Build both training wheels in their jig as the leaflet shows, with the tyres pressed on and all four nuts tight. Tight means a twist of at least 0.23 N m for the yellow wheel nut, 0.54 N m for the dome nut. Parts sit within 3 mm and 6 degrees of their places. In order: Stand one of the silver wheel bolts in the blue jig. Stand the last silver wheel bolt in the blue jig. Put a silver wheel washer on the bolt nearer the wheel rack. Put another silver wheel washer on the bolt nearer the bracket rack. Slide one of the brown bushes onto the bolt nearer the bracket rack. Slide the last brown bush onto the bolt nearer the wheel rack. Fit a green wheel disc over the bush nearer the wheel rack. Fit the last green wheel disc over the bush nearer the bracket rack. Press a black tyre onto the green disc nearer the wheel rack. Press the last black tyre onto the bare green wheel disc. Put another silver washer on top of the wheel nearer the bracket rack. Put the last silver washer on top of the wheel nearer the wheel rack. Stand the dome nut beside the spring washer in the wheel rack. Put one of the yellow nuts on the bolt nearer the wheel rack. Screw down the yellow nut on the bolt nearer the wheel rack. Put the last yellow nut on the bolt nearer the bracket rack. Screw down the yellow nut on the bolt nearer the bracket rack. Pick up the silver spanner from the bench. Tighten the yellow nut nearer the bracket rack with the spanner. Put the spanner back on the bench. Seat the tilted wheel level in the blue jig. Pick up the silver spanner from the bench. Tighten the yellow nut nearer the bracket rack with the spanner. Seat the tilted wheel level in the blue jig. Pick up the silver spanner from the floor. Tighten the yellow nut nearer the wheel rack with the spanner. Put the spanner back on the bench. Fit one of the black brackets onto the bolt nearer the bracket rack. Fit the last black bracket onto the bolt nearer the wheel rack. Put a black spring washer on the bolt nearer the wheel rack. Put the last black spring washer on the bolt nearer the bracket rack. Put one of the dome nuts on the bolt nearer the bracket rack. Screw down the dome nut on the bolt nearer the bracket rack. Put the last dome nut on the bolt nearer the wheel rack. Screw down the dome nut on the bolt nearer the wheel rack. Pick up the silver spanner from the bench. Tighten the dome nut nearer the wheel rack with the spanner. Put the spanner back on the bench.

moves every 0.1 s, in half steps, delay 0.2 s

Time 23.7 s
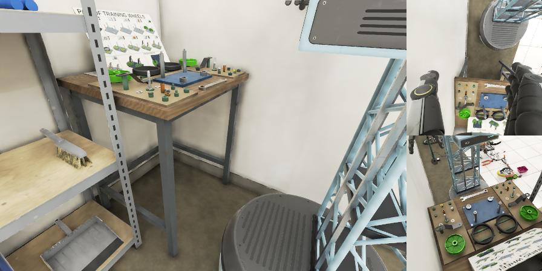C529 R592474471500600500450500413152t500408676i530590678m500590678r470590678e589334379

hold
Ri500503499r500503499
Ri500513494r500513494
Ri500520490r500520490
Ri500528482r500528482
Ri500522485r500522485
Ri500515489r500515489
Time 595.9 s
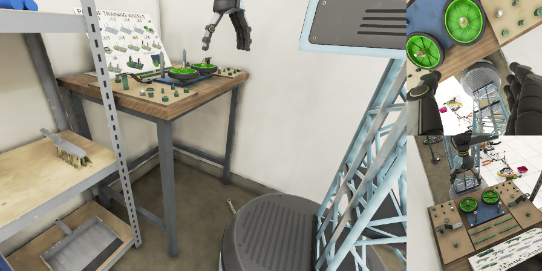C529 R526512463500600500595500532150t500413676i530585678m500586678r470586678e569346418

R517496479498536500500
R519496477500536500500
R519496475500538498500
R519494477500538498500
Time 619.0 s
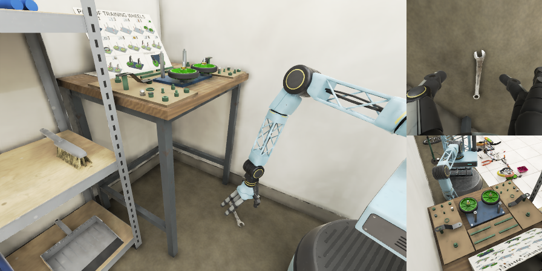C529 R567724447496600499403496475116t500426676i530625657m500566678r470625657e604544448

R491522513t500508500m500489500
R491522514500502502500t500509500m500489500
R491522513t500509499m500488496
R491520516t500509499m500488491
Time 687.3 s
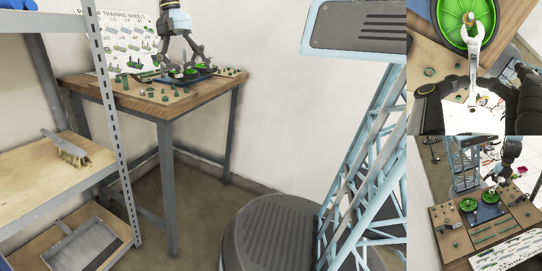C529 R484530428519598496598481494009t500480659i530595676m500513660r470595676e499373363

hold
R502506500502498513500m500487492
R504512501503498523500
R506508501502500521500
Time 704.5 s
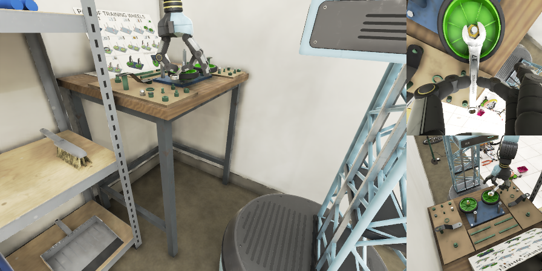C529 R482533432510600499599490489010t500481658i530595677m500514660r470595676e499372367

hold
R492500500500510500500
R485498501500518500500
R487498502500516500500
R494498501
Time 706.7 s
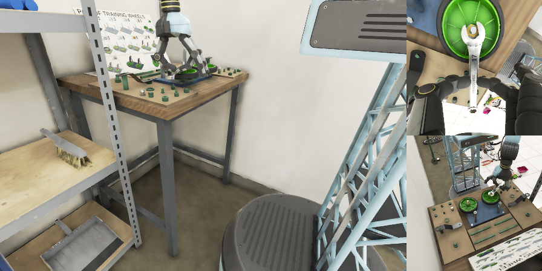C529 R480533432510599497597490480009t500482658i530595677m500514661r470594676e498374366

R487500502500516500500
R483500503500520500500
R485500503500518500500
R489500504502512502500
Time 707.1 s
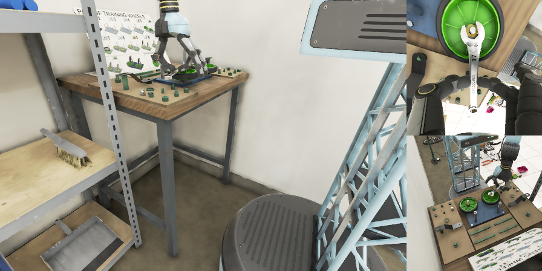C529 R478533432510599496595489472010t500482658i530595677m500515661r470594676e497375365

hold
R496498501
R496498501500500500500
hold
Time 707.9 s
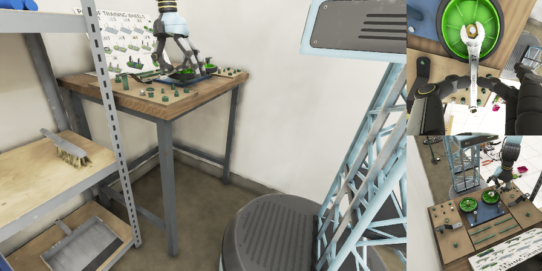C529 R477533433509599496593490465010t500482658i530595677m500515661r470594676e496376365

R491498502
hold
R495498503
hold
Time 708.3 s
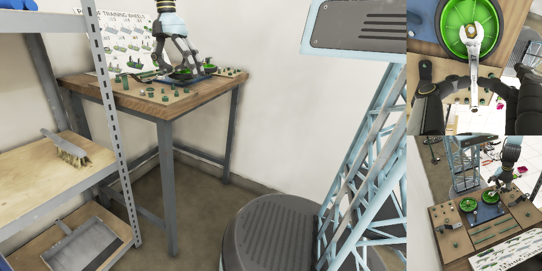C529 R476533433509599495591490461010t500482658i530595677m500515661r470594676e495377365

hold
R491498504502508500500
R484498507502516500500
hold
R489498506500506502500
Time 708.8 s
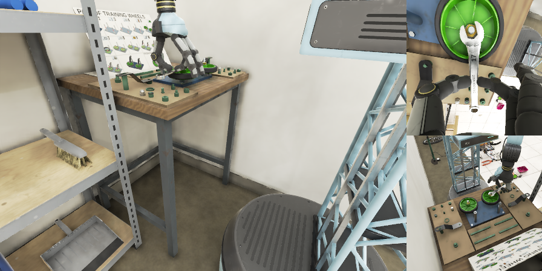C529 R475533433509599495590490458010t500482658i530595677m500516661r470594676e494378364

hold
hold
hold
R500498500502492500500
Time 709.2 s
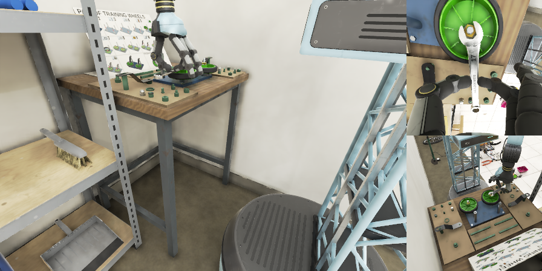C529 R474533433509599494588490454010t500483658i530595677m500516661r470594676e494378365

R507498497502482500500
R507498497
R502500500500494500500
hold
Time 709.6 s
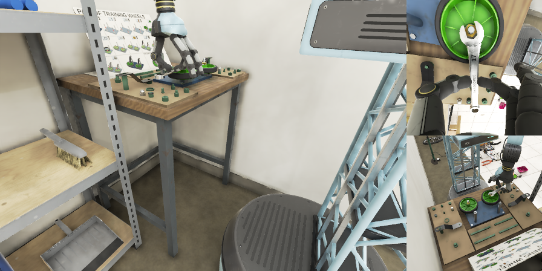C529 R475533433509600496591490461010t500482658i530595677m500515661r470594676e495377365

hold
R498498502
hold
hold
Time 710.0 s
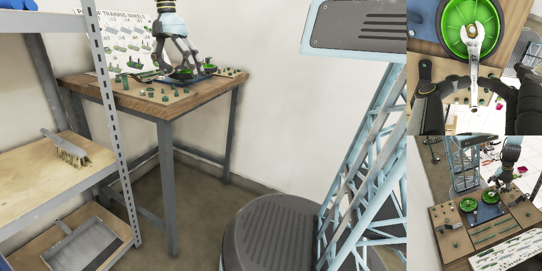C529 R476533433509599496592490462010t500482658i530595677m500515661r470594676e495377365

R504498499500492500500
R511498498500484500500
R515498497500482500500
R515498497500482500500
R511498498
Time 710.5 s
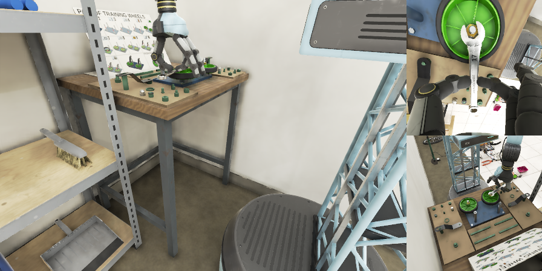C529 R477533433509599496594490468010t500482658i530595677m500515661r470594676e496375365

hold
hold
R500500500500500500500
hold
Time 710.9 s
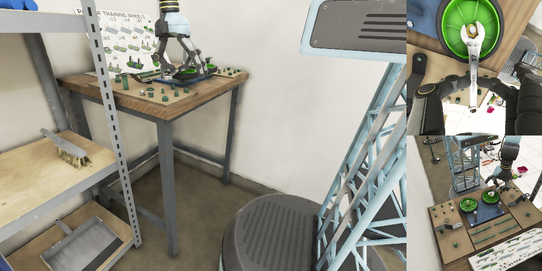C529 R479533432510599497596490475010t500481658i530595677m500514661r470594676e497374366

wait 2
R509498498500490500500
R517498497500482500500
R515498499500486500500
hold
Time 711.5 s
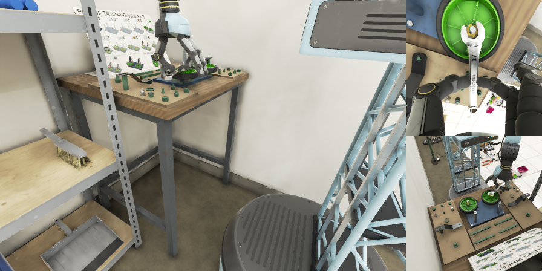C529 R480533432510599497597490479010t500481658i530595677m500514661r470594676e498373367

R500500500
hold
hold
R500500500500502500500
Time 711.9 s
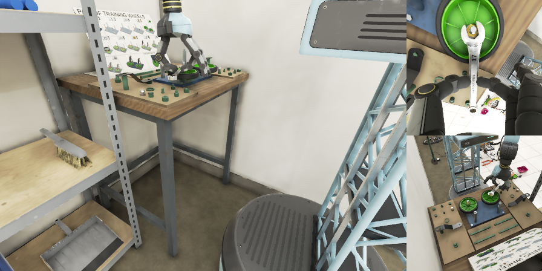C529 R481533432510599498598490483010t500481658i530595677m500514661r470594676e499373367

R498498500
R498494500500502500500
R500492500
R500494500
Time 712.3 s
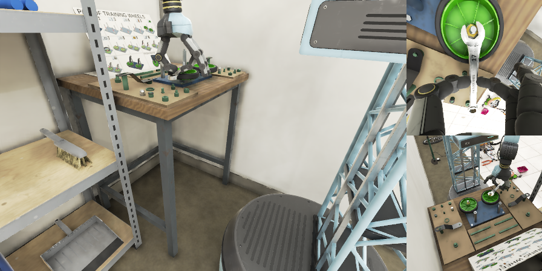C529 R481533432510599498598490482010t500481658i530595677m500514661r470594676e499373366

hold
hold
hold
hold
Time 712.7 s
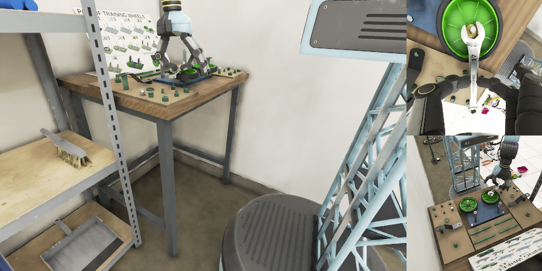C529 R481532432510599497598490482010t500481658i530595677m500514661r470594676e499373366

R500496500
R500492500
R502490500
R502492502
hold
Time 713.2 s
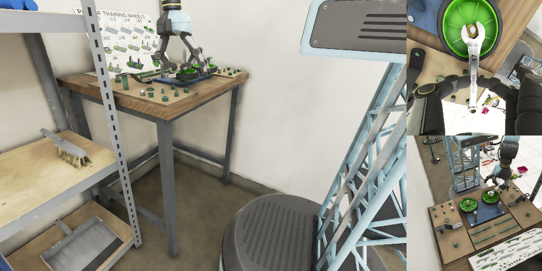C529 R481531432510599497598490482010t500481658i530595677m500514661r470594676e500372366

hold
R500498500
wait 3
R503498476500500502500
R509500457499500504500
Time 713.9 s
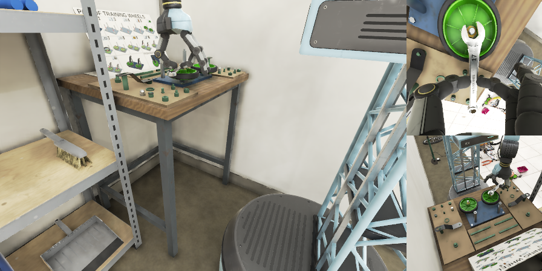C529 R481530432510599498598490482010t500481658i530595677m500514661r470594676e500372366

R532500462500502502500
R556502487500506500500e518484502
R561502512500512500500
R554500527500514500500
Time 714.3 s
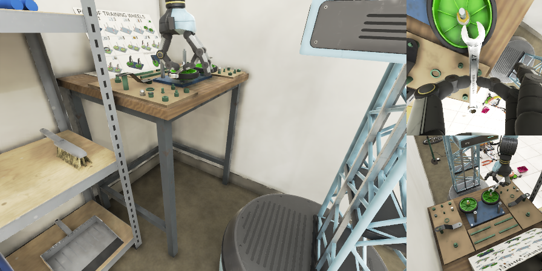C529 R486531426508600497598491480010t500481658i530595677m500514661r470594676e504368364

R545500538500514500500
R543500541500514500500
R545502548500518500500
R546504556500522498500
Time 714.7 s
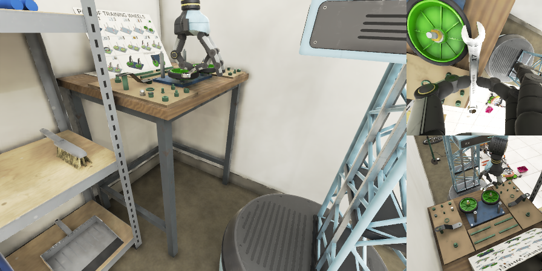C529 R496531433508600497595492471010t500481658i530595677m500514661r470594676e505367371

R547506560500522498500
R547508560500522500500
R543512560500520500500
R539520559500518500500
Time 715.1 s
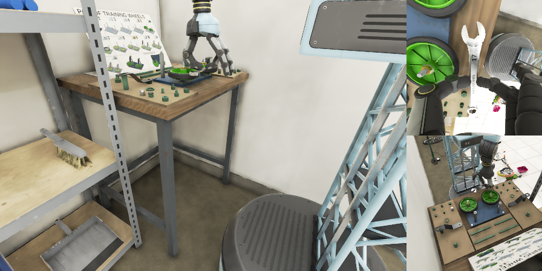C529 R506532444507600495590491457010t500481658i530595677m500514661r470594676e504369381

R534524556500516500500
R533528549502516500500
R523550535502512500500
R513572517500508500500e470550555
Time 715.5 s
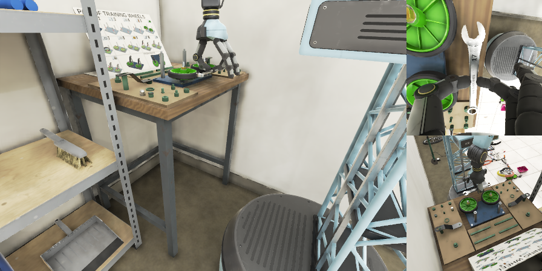C529 R513537456507600494584491446009t500481658i530595677m500514661r470594676e501374393

R505558507
R502528500
R500510498
R500510498502500500500
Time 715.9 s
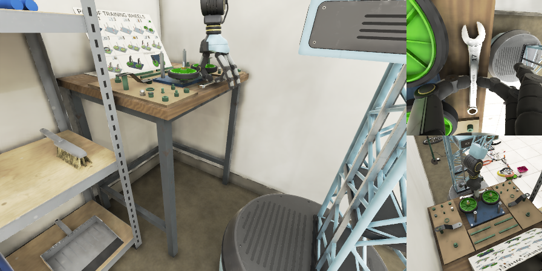C529 R515548458507600494582491443009t500481658i530595677m500514661r470594676e497382401

hold
R500500500
hold
hold
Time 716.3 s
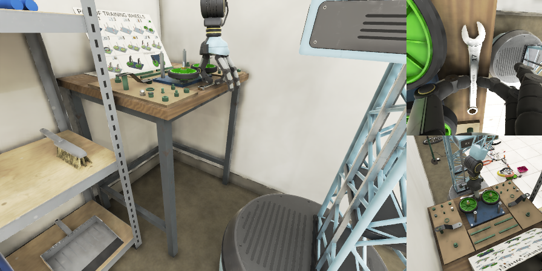C529 R515549458506600494582491443009t500481658i530595677m500514661r470594676e497382402

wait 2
Rt500503498m500493496
Rt500499500m500499500
Rm500501500
Rt500499500
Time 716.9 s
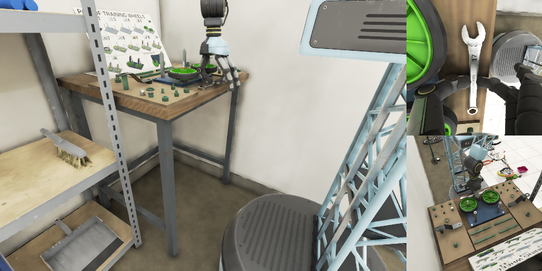C529 R514549458506600494582492443010t500481658i530595677m500514661r470594676e497382402

Rt500499500m500502500
Rt500498500i500502499m500503500r500502499
Rt500496500i500516491m500506500r500515492
Rt500497500i500519489r500520489
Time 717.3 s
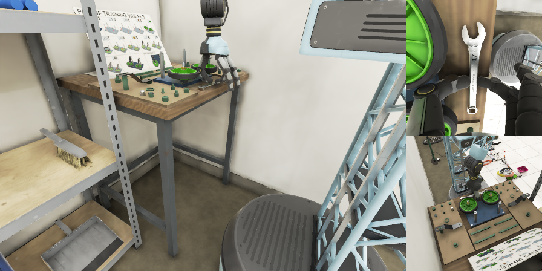C529 R514549458506600494582492443012t500480658i530595677m500516661r470595676e497382402

Rt500499499i500519488m500503499r500517490
Ri500515489r500514490
R502494498502500500500i500512491r500512491
R502480498504500503500i500509493
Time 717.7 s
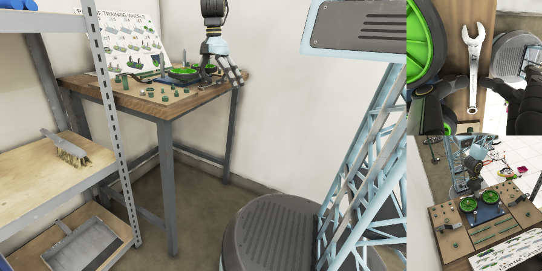C529 R514549458506600494582492443019t500478658i530615664m500520660r470614665e497382402

R505456497505500505500r500506495
R507432497
R507438497
R502466498
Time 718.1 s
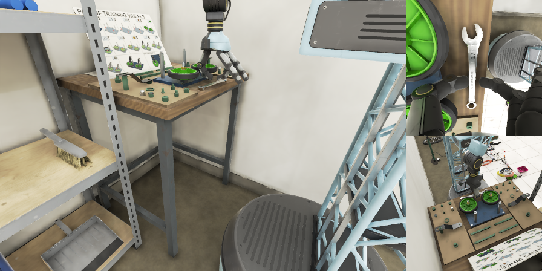C529 R515541458504600497582495443019t500478657i530624658m500520660r470624658e502375398

hold
hold
hold
R497472505500494500500
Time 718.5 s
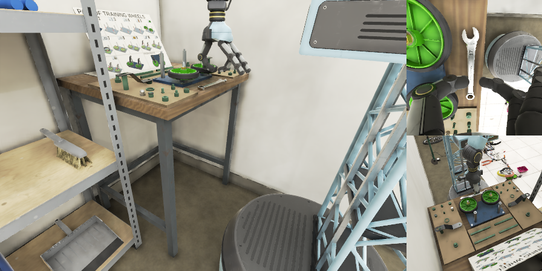C529 R516537458504600497582495443019t500478657i530624657m500520660r470624657e504372395

R493442513500486500500
R491424516500482500500
R491430516500482498500t500498500m500502500
R492450521500476498500
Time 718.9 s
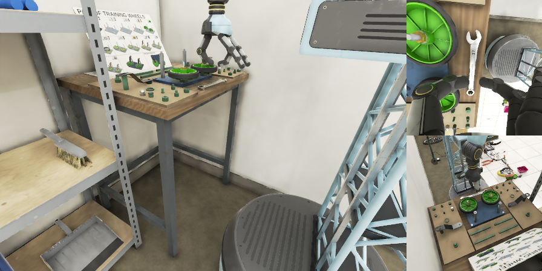C529 R515527460504600497586495449019t500478657i530624657m500520660r470624657e508367391

R496470522500470500500
R497482524498466500500t500496500m500503500
R497484524500464500500t500498500m500501500
R498482522500464500500t500495500m500505500
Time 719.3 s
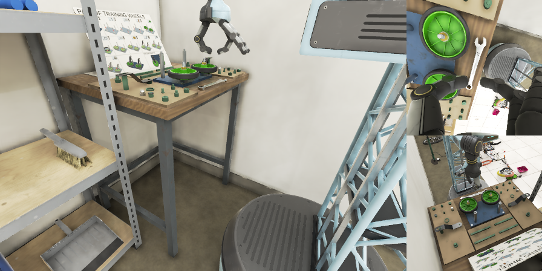C529 R514520464505600498594495467023t500476657i530624657m500522660r470624657e512363389

R498480522500464500500t500499500m500501500
R497482524500466500500t500496501m500504500
R497482524500466500500t500499501m500501500
R497482524500466500500t500496500m500504500
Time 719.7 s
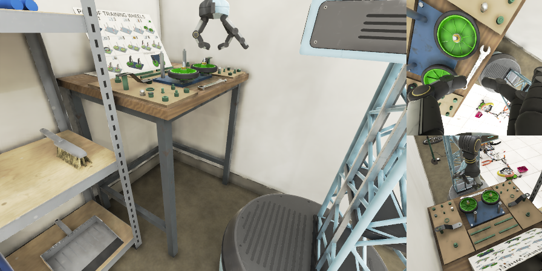C529 R513516469505600499600495492029t500473657i530624657m500525660r470624657e516361392

R497480524500466500500t500499500m500501500
R498482522500466500500t500496500m500504500
R496484522500464500500t500494500m500506500
R497488524500464500500
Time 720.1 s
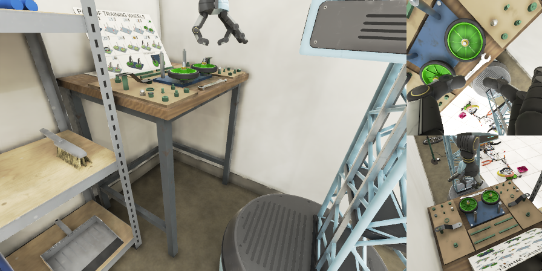C529 R512512473505600501598495517034t500470658i530624657m500528660r470624657e519359394

R496492528500464500500
R494496527500464500500
R494498527500464500500
R496498528500464500500
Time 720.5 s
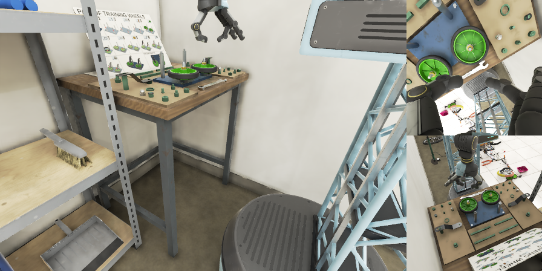C529 R512510479505600502591494542045t500465657i530624657m500533660r470624657e522358398

R496496528502464502500
R496496528502464502500
R496496528500464500500
R494496527500464500500
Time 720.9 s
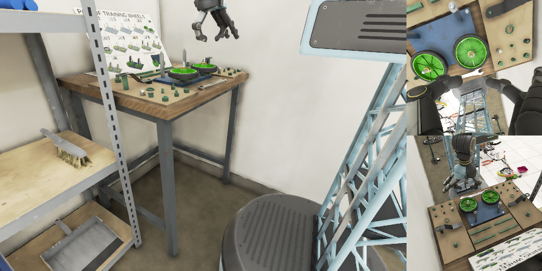C529 R511510485504600503577495564045t500465658i530624657m500534660r470624657e525358403

R494498527500464500500
R496496528500464500500
R494496527500464500500
R494498527500464502500
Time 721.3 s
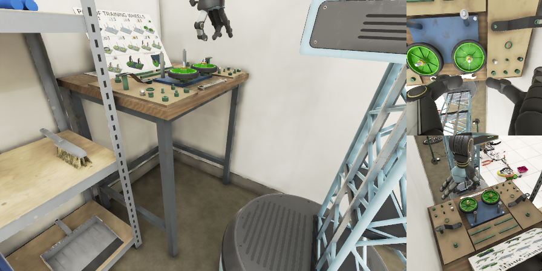C529 R510509490504600504558495581045t500465658i530624657m500534660r470624657e527359408

R497498526500464502500
R496496528502464500500
R496496528502464500500
R496500532500464500500
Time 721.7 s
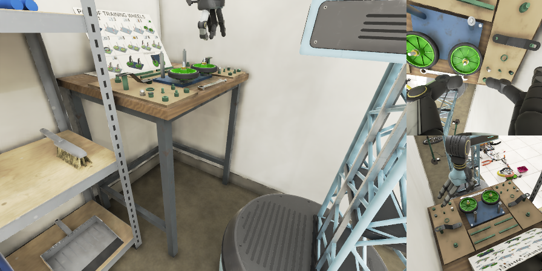C529 R509509496502600505535495594045t500465658i530624657m500534660r470624657e530359413

R497504536500464500500
R496506538500462500500
R496504538500462502500
R498504538500462502500
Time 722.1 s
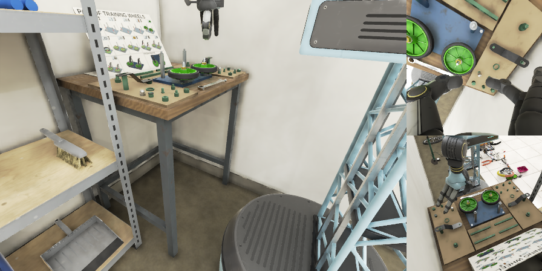C529 R507509503501600505509495599045t500465658i530624657m500534660r470624657e532361419

R500506539500462500500
R499506536500462500500
R497504536502462500500
R498504538502462502500
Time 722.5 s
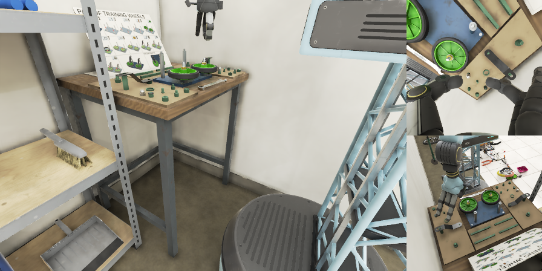C529 R507510511500600505481495598045t500465658i530624657m500534660r470624657e535363426

R501504537500462500500
R500504539500462500500e510516533
R498506538500462500500
R499506536500462502500
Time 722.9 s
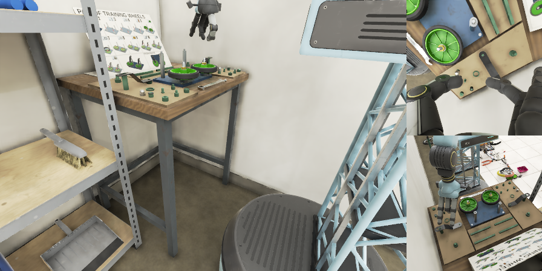C529 R507511519498600505455495589045t500465658i530624657m500534660r470624657e537366433

R498506538500464502500
R498514538502466502500
R497528536502470500500
R499534536500472500500
